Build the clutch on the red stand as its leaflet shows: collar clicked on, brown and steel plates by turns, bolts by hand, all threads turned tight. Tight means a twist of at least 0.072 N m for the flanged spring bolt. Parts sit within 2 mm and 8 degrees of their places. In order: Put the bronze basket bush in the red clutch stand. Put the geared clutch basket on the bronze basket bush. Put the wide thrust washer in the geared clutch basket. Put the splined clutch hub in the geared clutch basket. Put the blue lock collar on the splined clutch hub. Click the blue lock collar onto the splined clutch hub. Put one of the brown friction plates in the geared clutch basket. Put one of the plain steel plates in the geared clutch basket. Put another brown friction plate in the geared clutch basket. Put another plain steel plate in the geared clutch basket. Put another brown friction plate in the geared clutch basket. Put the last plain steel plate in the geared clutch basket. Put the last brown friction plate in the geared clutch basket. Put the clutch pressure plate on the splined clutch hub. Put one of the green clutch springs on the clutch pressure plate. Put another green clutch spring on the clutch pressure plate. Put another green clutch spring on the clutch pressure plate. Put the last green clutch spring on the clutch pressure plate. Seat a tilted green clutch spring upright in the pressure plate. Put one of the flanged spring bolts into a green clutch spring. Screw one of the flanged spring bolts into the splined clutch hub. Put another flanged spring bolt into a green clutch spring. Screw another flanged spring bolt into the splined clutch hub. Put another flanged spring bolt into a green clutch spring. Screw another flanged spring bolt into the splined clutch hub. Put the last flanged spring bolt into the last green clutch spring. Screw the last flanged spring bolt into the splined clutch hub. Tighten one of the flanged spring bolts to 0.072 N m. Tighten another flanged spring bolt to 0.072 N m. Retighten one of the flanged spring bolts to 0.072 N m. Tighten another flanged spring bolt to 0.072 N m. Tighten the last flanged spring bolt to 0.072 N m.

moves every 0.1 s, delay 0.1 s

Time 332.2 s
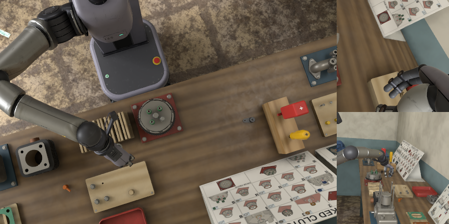C583 R460753242500600501571500430020t513523605i520555605m505556606r492534555e379698293

R454511459
R455512459499498501500
R455513459
R455514460500498501500e494524494
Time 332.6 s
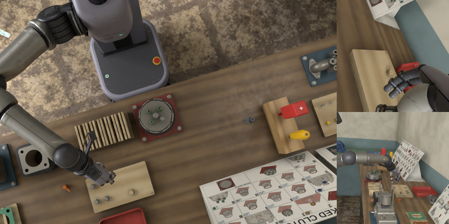C583 R445757227500600500573500431020t513523605i520555605m505556606r492534555e373705293

R458514462e498522493
R470511474500499500500
R485505487
hold
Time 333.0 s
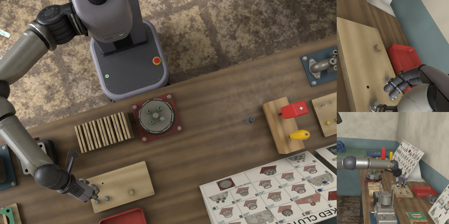C583 R432762215500600501574501432020t513523605i520555605m505556606r492534555e372712290

hold
hold
R501510500
R501519499
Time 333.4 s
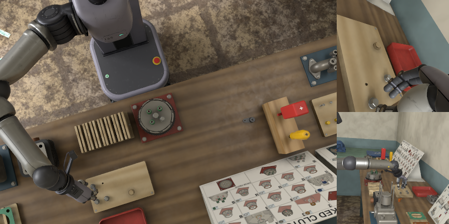C583 R431762215500600500574500432020t513523605i520555605m505556606r492534555e372713290

R502523500
R501518500
R501511501
hold
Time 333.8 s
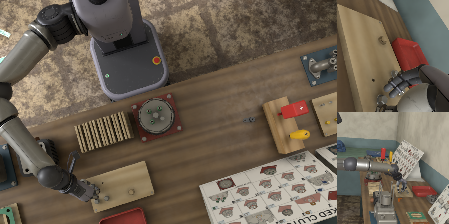C583 R431769214500600501574500432020t513523605i520555605m505556606r492534555e372714289

hold
Rt500505500i500497501m500495500
Ri500496501m500494500
Rt500505500i500495500
